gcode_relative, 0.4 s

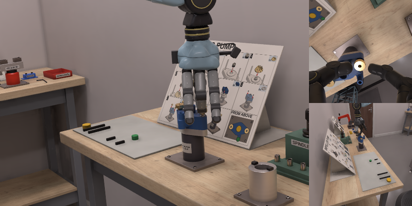R 695 -500 1000, 0 1 -100, -36 -93 0, 31, tips 0 -28 158, 30 125 157, 0 26 160, -30 125 157. Base. Camera 224 -1652 1334, 28 93 -24, 95 -31 -8

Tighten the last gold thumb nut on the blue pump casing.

G91 G1 X0.0 Y0.0 Z0.0 A0.0 B0.0 C0.0 S17.8
M100 (thumb) 0.0 5.0 -0.1
M100 (middle) 0.0 -6.8 0.0
